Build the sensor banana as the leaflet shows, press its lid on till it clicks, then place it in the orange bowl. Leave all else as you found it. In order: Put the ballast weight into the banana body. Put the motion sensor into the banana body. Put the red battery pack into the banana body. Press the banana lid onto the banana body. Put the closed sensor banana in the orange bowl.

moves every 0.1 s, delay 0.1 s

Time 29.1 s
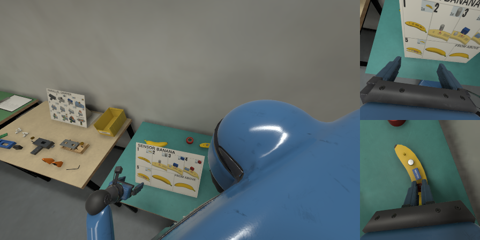C546 R567727399468593518547499588013e552639324 L438677311516582555596500471094e450655206

R500505500
R500504499
hold
hold
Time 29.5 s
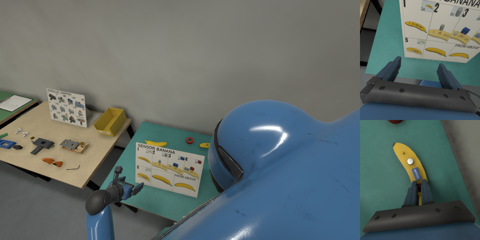C546 R567729398468593518547499588013e552638325 L438677311516582555596500471094e451655206

R500499500499500500512
hold
hold
R500500500
hold
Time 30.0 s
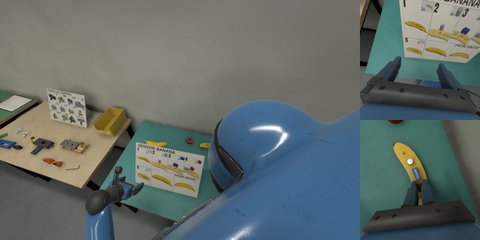C546 R567729398468593517547500589025e553638325 L438677311516582555596500471094e451655206

hold
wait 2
R500488500
R501475500501496498540
R503467501505484492540
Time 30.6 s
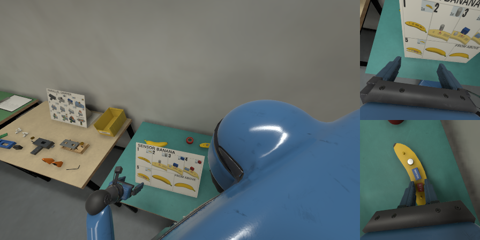C546 R567725399468593517546499589025e551640322 L438677311516582555596500471094e450655206

R505464502509472486540
R507466502510465482540
R508471503508462480540
R510474503505461480540
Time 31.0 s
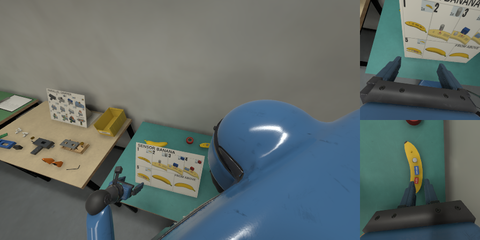C546 R570710400482597519502481598025e546645317 L438677311516582555596500471094e451655206

R510474503503461480540
R510474503500461480540
R511474503497461480500
R512472503495462481500
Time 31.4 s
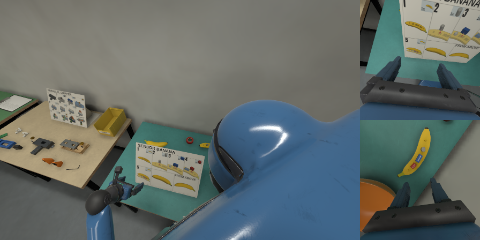C546 R575697401505598517435490575072e543645317 L438677311516582555596500471094e450655206

R511471502492462481500
R512470502489462482500
R513469503486464483500
R512470502486469485500
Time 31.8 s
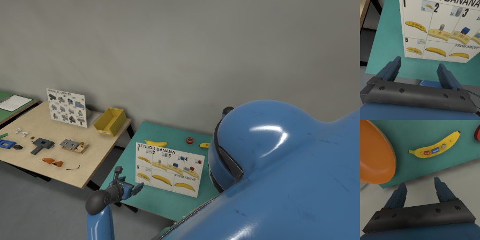C546 R580685402522597511407517533072e542643322 L438677311516582555596500471094e451655206

R509474502487474488500
R506483501490483492500
R504490500494491496500
R502496500497496498500
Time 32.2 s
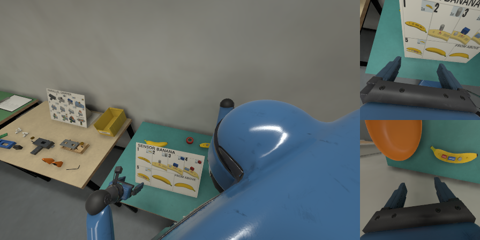C546 R584676403535594504406535496072e542640326 L438677311516582555596500471094e451655206

hold
hold
hold
B501501500
B503503501
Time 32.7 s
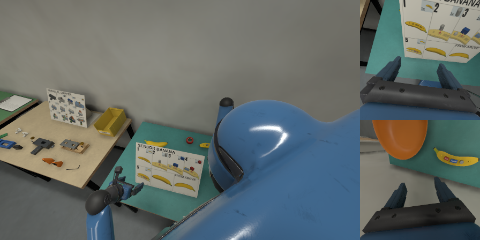C546 R584675403536593504407536494072e541640326 L438677311516582555596500471094e450655206

B507507502
R498499499 B511511502
B515515503
B518518504
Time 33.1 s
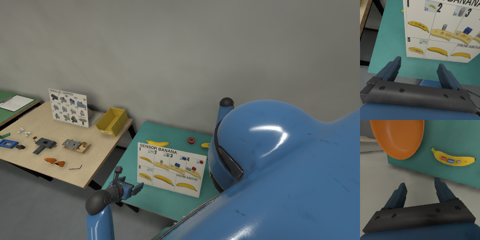C546 R583675403535594504407535494072e539640326 L437677311516582555596501471094e448655206

B521522505
B525525505
B528527506
B529530507
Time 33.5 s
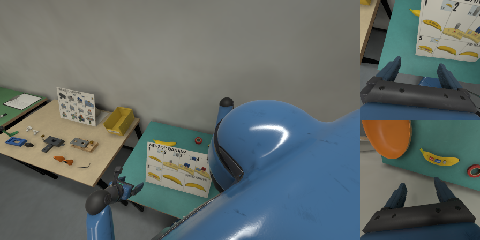C546 R584675403535593504407536494072e538640326 L438677311516582555596500471094e448655206

B531533507
B534534507
B536536508
B537538508
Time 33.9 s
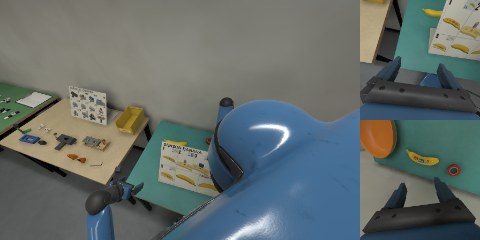C546 R584675403535593504407536494072e541640326 L438677311516582555596500471094e450655206

B539539508
B540540508
B539540509
B539540509
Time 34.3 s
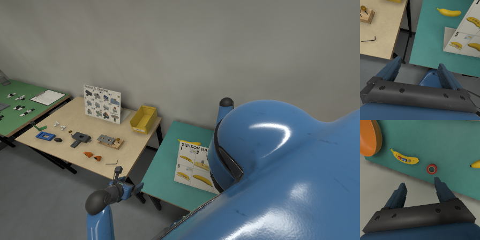C546 R584675403536593504407536494072e538640326 L438677311516582555596500471094e448655206

B539540508
B538539508
B537537508
B536536508
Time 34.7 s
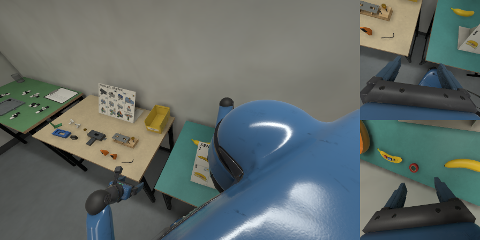C546 R584675403536593504407536494072e539640326 L438677311516582555596500471094e448655206

B534535508
B532533507
B530530506
B527527506
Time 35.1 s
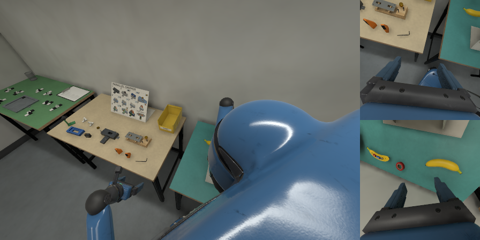C546 R584675403536593504407536494072e540640326 L438677311516582555596500471094e449655206

B524524506
B521521505
B518518503
B514514503
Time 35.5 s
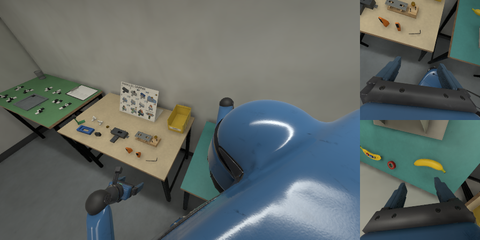C546 R584675403536593504407536494072e542640326 L438677311516582555596500471094e451655206

B510511503
B507507502
B504503500
hold
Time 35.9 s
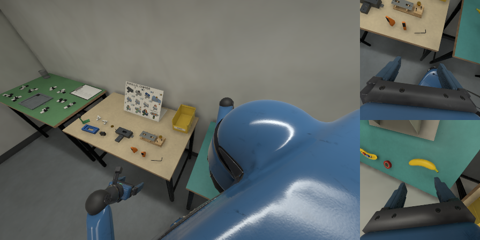C546 R584675403536593504407536494072e542640326 L438677311516582555596500471094e451655206

hold
hold
hold
hold
